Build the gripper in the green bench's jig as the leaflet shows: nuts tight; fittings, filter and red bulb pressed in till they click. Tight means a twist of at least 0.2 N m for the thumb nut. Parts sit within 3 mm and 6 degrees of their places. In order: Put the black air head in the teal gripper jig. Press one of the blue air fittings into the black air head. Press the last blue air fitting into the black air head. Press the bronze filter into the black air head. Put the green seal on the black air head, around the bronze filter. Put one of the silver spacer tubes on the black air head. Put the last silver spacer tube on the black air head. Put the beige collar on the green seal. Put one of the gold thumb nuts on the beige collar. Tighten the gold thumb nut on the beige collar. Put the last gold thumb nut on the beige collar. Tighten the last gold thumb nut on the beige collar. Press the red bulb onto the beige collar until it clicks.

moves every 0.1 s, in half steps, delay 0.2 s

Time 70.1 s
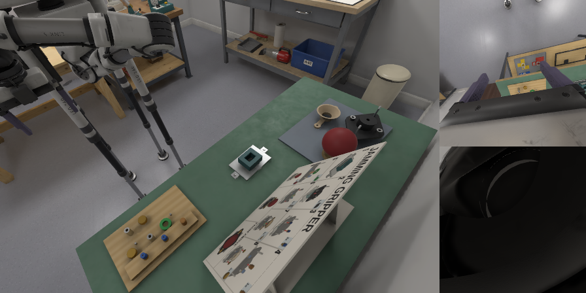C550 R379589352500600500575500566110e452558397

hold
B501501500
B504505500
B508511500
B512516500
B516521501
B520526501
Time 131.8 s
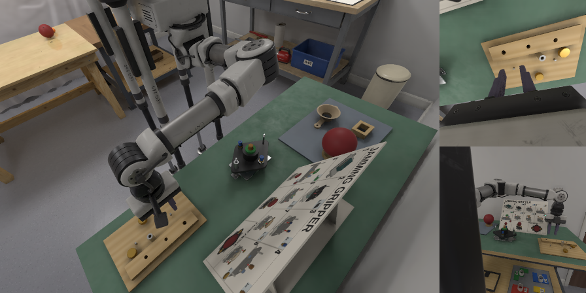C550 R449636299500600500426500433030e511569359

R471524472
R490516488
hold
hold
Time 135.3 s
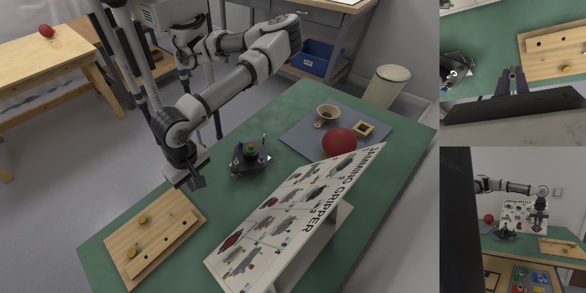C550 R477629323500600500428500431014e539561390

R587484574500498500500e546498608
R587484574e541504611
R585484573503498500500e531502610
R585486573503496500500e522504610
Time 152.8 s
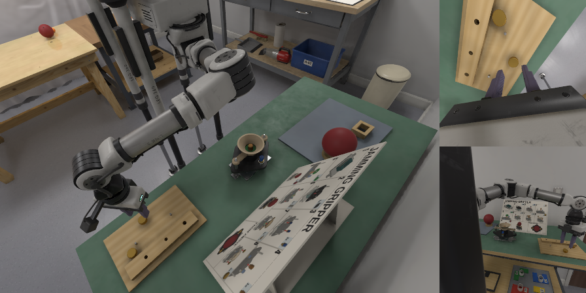C550 R429642304500600501401500514038e501569355

hold
hold
R500522500
R500544500
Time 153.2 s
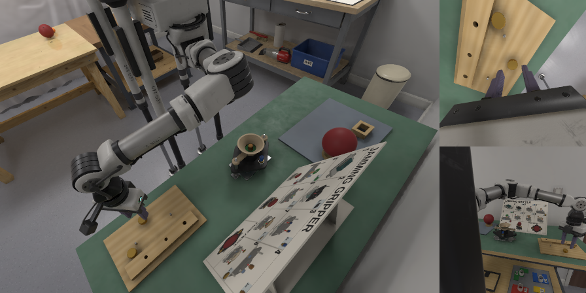C550 R429642304500600501401500514038e501569355

R501550501
R500538500
R500522500
R500508500
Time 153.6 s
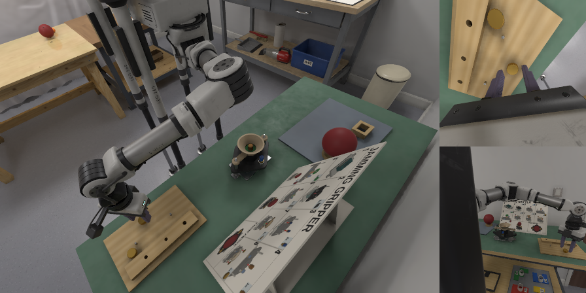C550 R429650304500600501401500514038e501573354

hold
R500498500499500501476
hold
R500500500
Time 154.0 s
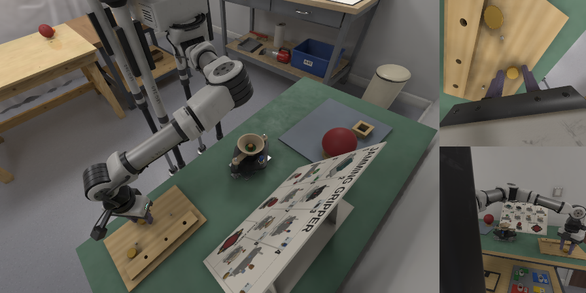C550 R429652304500600500401500514038e501574354

hold
hold
hold
hold
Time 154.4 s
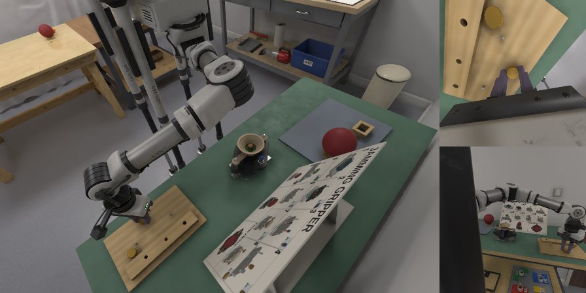C550 R429652304499600500401499514024e501573354

hold
R503482500
R510460504500494500500
R534442519499474499500
R563440535499452499500
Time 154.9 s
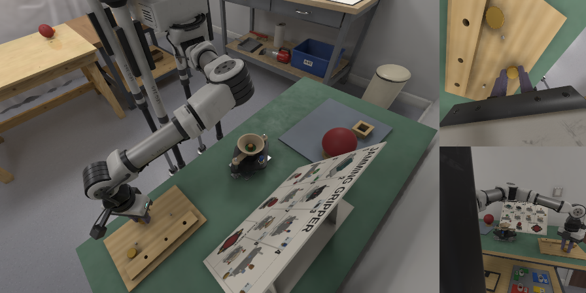C550 R430648304499600500401499513024e502571355

R585448545500436500500
R595460549501430501500e582472562
R597466551501428501500e588492567
R597470551501426501500e582492573
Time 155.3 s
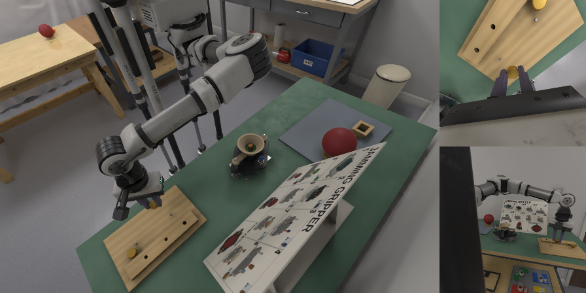C550 R446637313500600499404499471024e517562366

R596472553503426500500e580500576
R599472553501426499500e571494582
R599474553500426500500e569500587
R599472553500424500500e564504592
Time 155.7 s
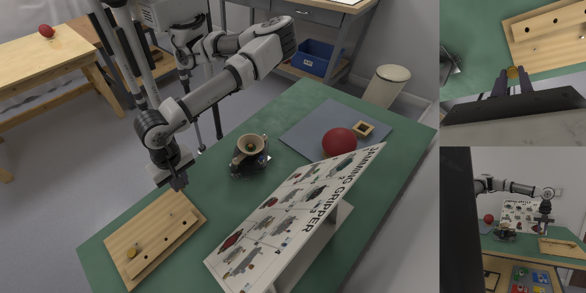C550 R466631324500600499432499427024e534561382

R597472551501426501500e555500593
R597474551503426500500e545490598
R595478551500428500500e542508595
R590482547500432500500e536514590
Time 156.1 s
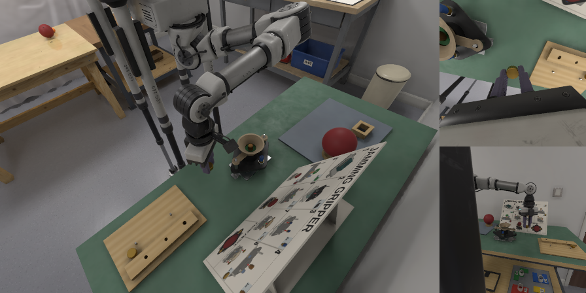C550 R487625335500600500480500402024e546560402

R569496535500448500500e523508569
R543508522501468499500
R519510509501486499500
hold
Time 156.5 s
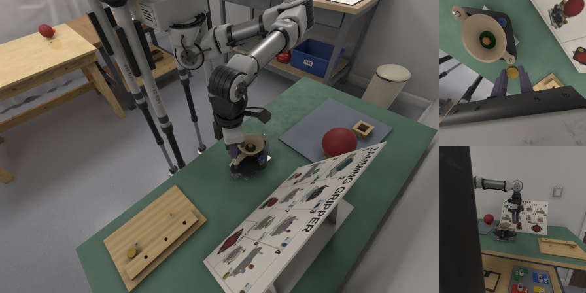C550 R501624343500600499518499402024e551562417

hold
hold
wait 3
R499516501
R497534500
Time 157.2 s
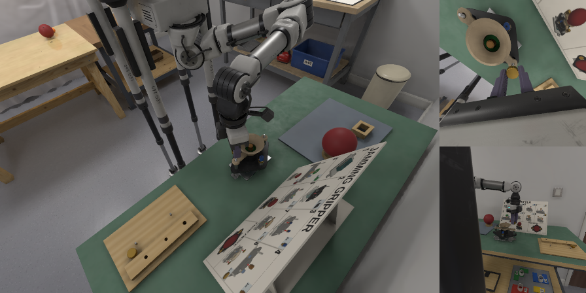C550 R502624343500600500520500402024e551562418

R499536499
R499526499
R500518500
R500514500500508500500
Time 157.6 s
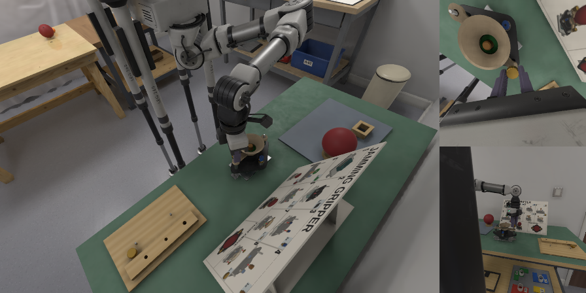C550 R502631343500600500520500402024e552565417

R500508500500548500500
R500502500500590500500
R500502500500612500500e508534500
R500502500500618500500
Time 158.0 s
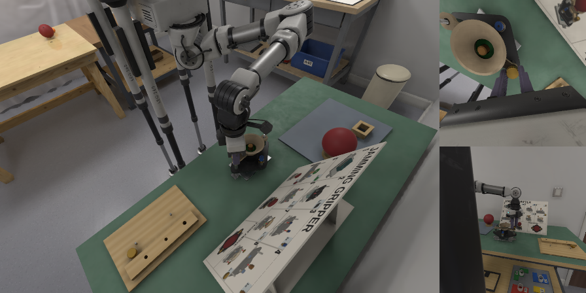C550 R502632343500600500488500401024e553567416

R500502500500620500500
R501502499501620499500
R501502499501620499500
R501502499501618501500e504530496
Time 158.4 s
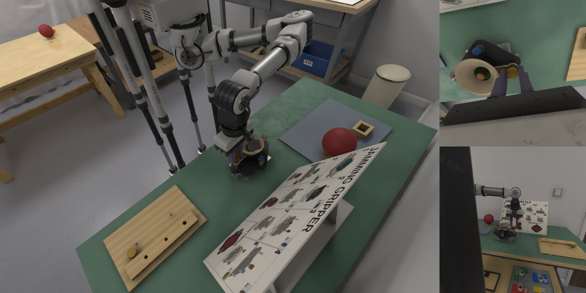C550 R502633343500600500417500445024e554573416

R501502499501618501500
R501502499500618500500
R499502499500618500500
R499502499500618500500e501524496
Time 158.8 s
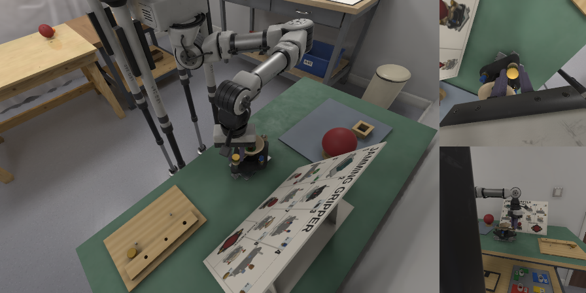C550 R502633343500600500404500527024e555578415

R499502499500618500500
R499502499500618500500
R499502499500618500500
R499502499500618500500e500524494
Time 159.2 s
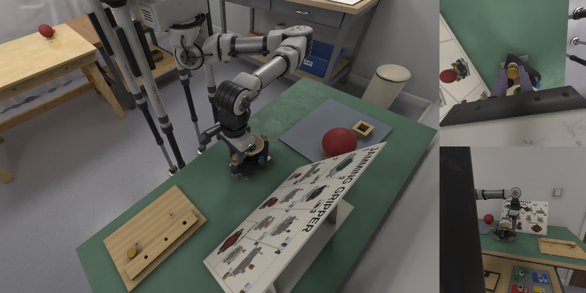C550 R502633343500600500457500591024e555583414

R499502499500618500500
R499502499500618500500
R497502500500618500500
R497502500500618500500
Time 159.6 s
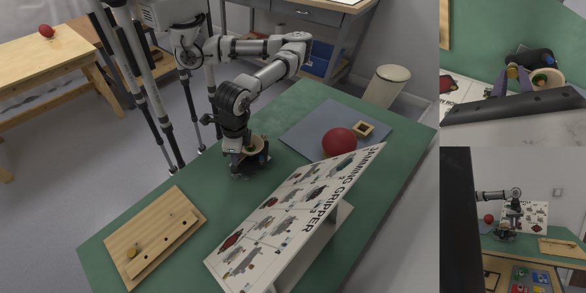C550 R502633343500600500541500591024e555586414

R497502500500618500500e502492504
R497502500501618501500e502486504
R497502500501618501500
R497502500500610500500
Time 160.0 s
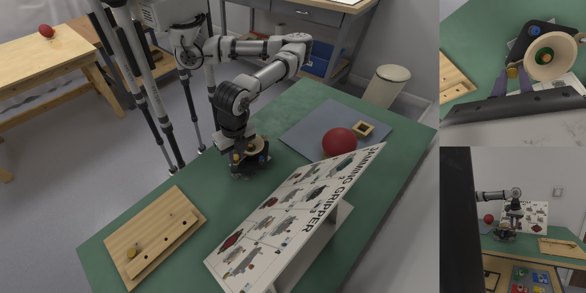C550 R502633343500600500596500529024e555586414

R499502501500570500500
R499502501500528500500
hold
hold
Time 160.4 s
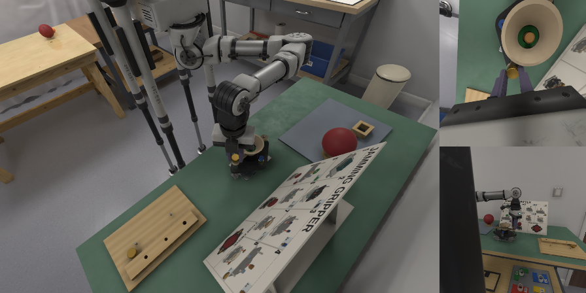C550 R502633343500600500597500477024e555587414

R500502500500498500514
R500502500500498500507
hold
hold
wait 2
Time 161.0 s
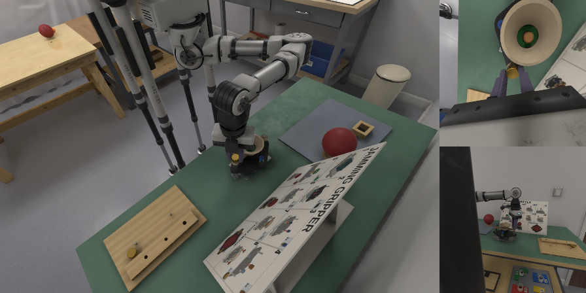C550 R502633343500600500597500477031e555587414

hold
R500500500
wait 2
R500476500
R500458500500492500500
R500466500500454500500
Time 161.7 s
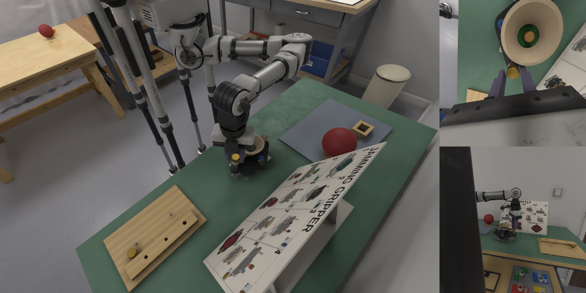C550 R502631343500600500597500477031e555586414

R500488500500412500500
R500498500499390501500
R500500500499386501500
R501500501500386500500
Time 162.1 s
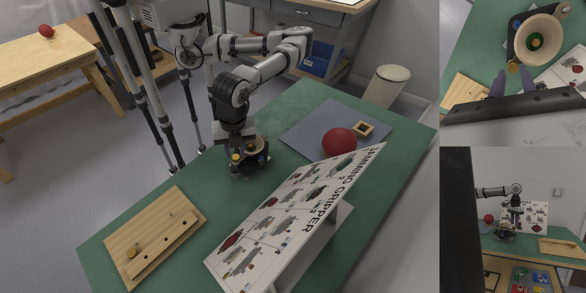C550 R502627343500600500596500529031e555581414

R501500501500386500500
R500500500500386500500
R500500500499386501500
R500500500500386500500
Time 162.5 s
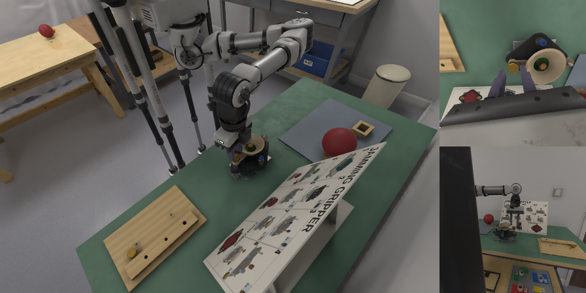C550 R502627343500600500543500590031e554575415

R500502500500386500500
R500504500499386499500
R500506500497386500500
R500500500499386501500
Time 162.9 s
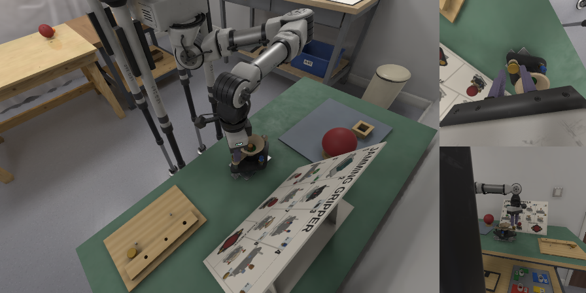C550 R502627343500600500462500592031e553569416

R500494500500386500500
R500494500500386500500
R500498500499386499500
R503500500499386499500e499496501
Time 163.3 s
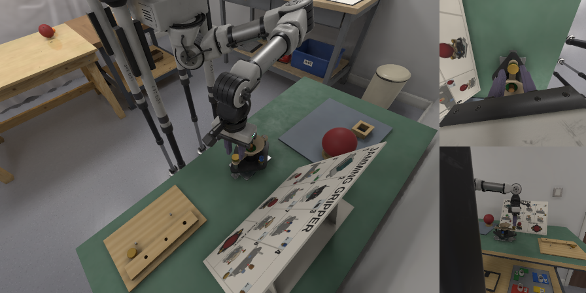C550 R502627343500600500406500534031e551562417

R500500500499386501500
R500500500499386501500e504514501
R500500500500386500500e501504499
R500500500500386500500e499496499
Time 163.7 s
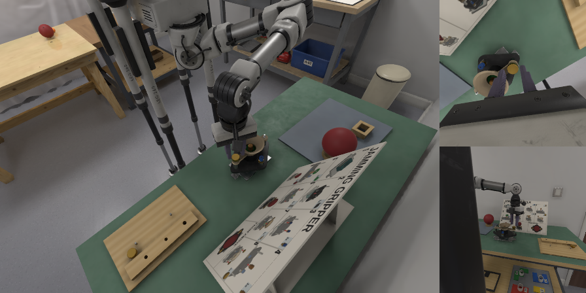C550 R502627343500600500412500453031e551561417

R500500500500386500500e500500500
R500500500499386499500e499498501
R500500500499386499500e500502500
R500500500500386500500e501502499
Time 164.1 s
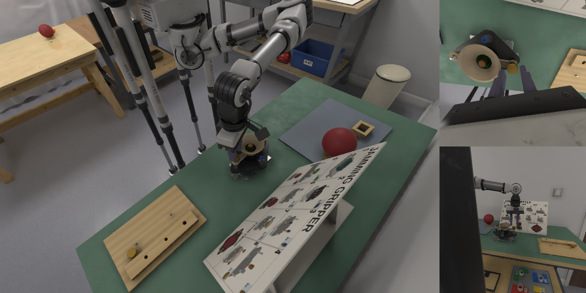C550 R502627343500600500475500403031e551561417

R500504500500394500500
R500522500500432500500
R499536501500474500483
R500530500
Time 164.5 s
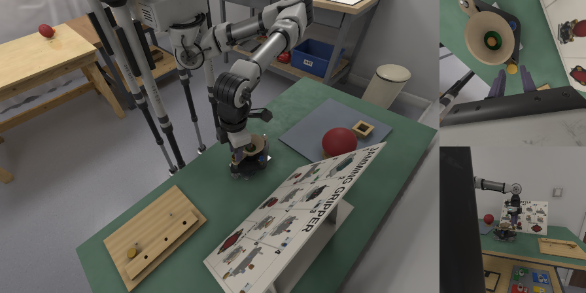C550 R502629343500600500543500410031e551560417

hold
hold
hold
hold
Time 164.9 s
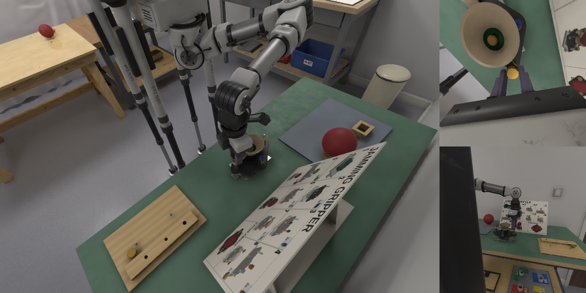C550 R502633343500600500545500411024e551562417

R500500500500506500500
R500500500500546500500
R500500500500588500500e508534497
R500500500500610500500
